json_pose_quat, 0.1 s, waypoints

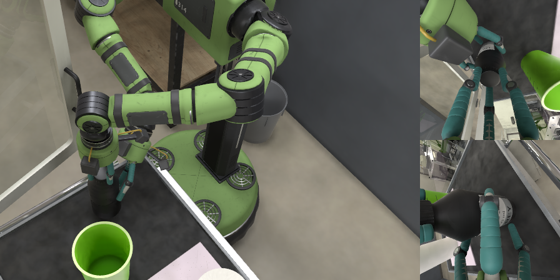R 533 216 70, 73 25 -64, -1 -93 -38, 83. L 550 222 168, 0 -1 -100, -17 99 -1, 36. Camera 799 752 1162, -42 -38 -82, -77 63 10
{"right": {"position": [0.533, 0.216, 0.070], "rotation": [0.175, -0.902, 0.080, -0.387], "gripper": 0.083}, "left": {"position": [0.550, 0.222, 0.168], "rotation": [0.002, -0.086, 0.996, -0.004], "gripper": 0.036}}

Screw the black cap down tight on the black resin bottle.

{"right": {"position": [0.534, 0.217, 0.069], "rotation": [0.183, -0.903, 0.073, -0.381], "gripper": 0.071}, "left": {"position": [0.550, 0.223, 0.167], "gripper": 0.000}}
